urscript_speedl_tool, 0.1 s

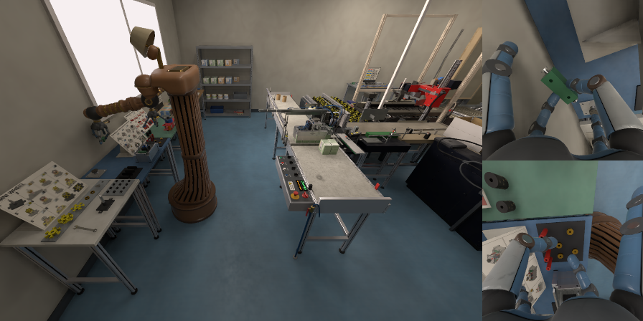R -1034 904 2030, 0 100 -1, 66 0 -75, 37, tips 0 -28 179, 144 0 160, 0 29 179, -144 0 160. L -1431 883 1648, -11 99 -5, 90 12 41, 24, tips 0 22 178, 115 0 177, 0 -21 178, -116 0 177. Base. Camera 1101, 0 58 82, 100 0 0

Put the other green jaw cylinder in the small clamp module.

speedl(in_tool([0.000, 0.000, 0.000, 0.00, 0.00, 0.00]), a=5) # right
rq_move(206) # right
set_thumb([0.000, 0.000, 0.000]) # right
set_index([0.000, 0.000, 0.000]) # right
set_middle([0.000, 0.000, 0.000]) # right
set_ring([0.000, 0.000, 0.000]) # right
speedl(in_tool([-0.017, 0.064, -0.263, -0.08, 0.02, 0.49]), a=5) # left
rq_move(243) # left
set_thumb([0.000, 0.000, 0.000]) # left
set_index([0.000, 0.000, 0.000]) # left
set_middle([0.000, 0.000, 0.000]) # left
set_ring([0.000, 0.000, 0.000]) # left
set_base([0.000, 0.000, 0.00])
